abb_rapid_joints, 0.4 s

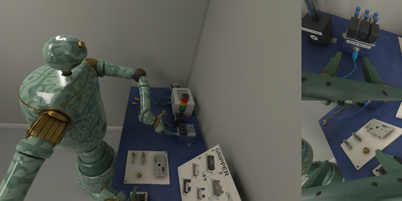R joints -35 61 26 115 -80 76 -86, 318 -323 126, 24 83 -50, 88 -40 -24, 110. L joints 87 8 -115 89 51 -86 -45, 575 16 79, 79 4 -62, 5 -100 1, 50. Torso joints 377. Base. Camera 418 -552 835, 2 75 -66, 100 0 3
T_ROB_R: MoveAbsJ [-34.5,60.6,26.0,115.0,-79.7,76.1,-86.5], vmax, fine, tool0;
T_ROB_R: g_MoveTo 110.0;
T_ROB_L: MoveAbsJ [87.0,8.3,-115.5,89.2,50.5,-85.7,-44.6], vmax, fine, tool0;
T_ROB_L: g_MoveTo 50.1;
Set_torso [377.3];
Set_base [0.0,0.0,0.0];

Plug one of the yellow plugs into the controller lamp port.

T_ROB_R: MoveAbsJ [-34.6,60.6,26.1,115.1,-79.7,76.1,-86.5], vmax, fine, tool0;
T_ROB_L: MoveAbsJ [85.0,9.5,-112.9,93.2,63.6,-108.0,-26.0], vmax, fine, tool0;
